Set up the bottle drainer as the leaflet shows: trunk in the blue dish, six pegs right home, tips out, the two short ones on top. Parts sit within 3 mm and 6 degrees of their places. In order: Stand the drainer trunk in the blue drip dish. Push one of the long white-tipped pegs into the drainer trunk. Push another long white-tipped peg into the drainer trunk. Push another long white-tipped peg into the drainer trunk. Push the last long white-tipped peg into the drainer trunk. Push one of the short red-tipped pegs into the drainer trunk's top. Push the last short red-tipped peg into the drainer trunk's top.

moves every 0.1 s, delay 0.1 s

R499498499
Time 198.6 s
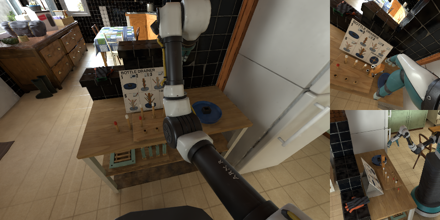C543 R512559378500600500491500600096t515488623i521606624m504606625r487607622l472604602e512574309 E495540

hold
Ri501500500r500489501l500498501
Ri502500500m501500500r500458494l502476507
Rm502500500r502437467l506446496
Rr503451448l507440468
Ri501500500r502479458l505464455
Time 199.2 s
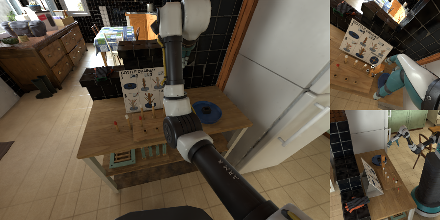C543 R513559378500600500491500600096t515488623i523606624m506606625r489542589l477548596e512574309 E495540

Rl501490466
hold
Rr500500498l500502495
R499496498r500500498l500501497
R499490498r500500498l501500498e501492499
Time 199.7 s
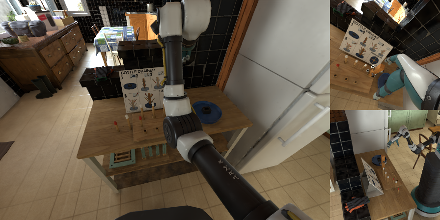C543 R512558378500600500491500600096t515488623i524605624m506606625r490539569l478539560e512574309 E495540

R499482498r500500498e501484498
R499474498501500500500e501476497
R499471498e502472498
R499470498r500501499e502471498
R499474499e502474498
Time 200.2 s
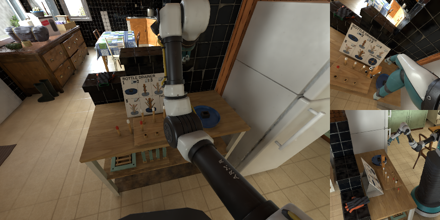C542 R512557381500600501491499600096t515488623i524605624m506606625r490539567l479539560e512572311 E495540

R499478499e501477498
R499479499e501478498
R499477499e501477498
R499476499e501476499
R499477499e501477499
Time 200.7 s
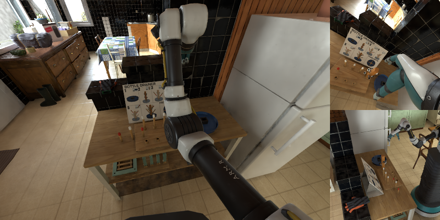C541 R512558383500600501491499600096t515488623i524605624m506606625r490540567l479539560e512572312 E495540

R499478499e501477499
R499479499e501478499
R498482499e500481498
R498489499
hold
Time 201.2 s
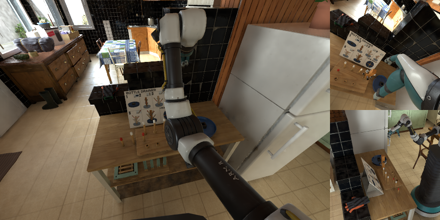C540 R512560384500600501491499600096t515488623i524605624m506606625r490540567l479539560e512574312 E495540

hold
hold
hold
hold
R501511506499499500500t500505501i500493501m500494500
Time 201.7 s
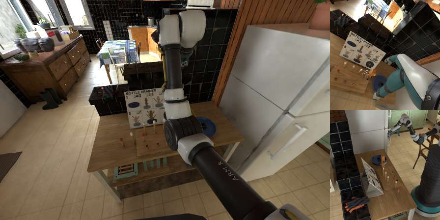C540 R512560384500600501491499600096t515488623i524605624m506606625r490540567l479539560e512574312 E495540

R503526515499498500500t500512501i500485501m500488500
R504540523498497500500t500513501i500486500m500488500
R504546526499497500500t500513500i500489500m500488500
R505549527499497500500t500512500i500495500m500488500
R505549527500497500500t500506500i500494500m500494500
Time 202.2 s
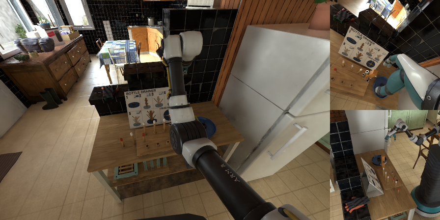C540 R514580395500600498487502599066t515506624i524587625m506588625r490540567l479539560e518581312 E495540

R506548526500498500500t500505500m501495500
R506549525500498500500t500506500r500500499
R507550524501497500500t501520498i499492500m500490499r500500497l500501498
R507550523502497500500t500506500i500496500m500497500r500500499l500500499
R507547519502496500500t500495500i500501500m500501500r500500501l500500501
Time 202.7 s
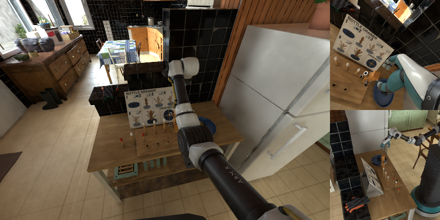C540 R518605408500600497482503598041t516522624i523578625m506578625r490540565l479539558e524585312 E495540

R506544515502496500500l500500501
R504534510502496501500
R501523506502497500500
R500510502
hold
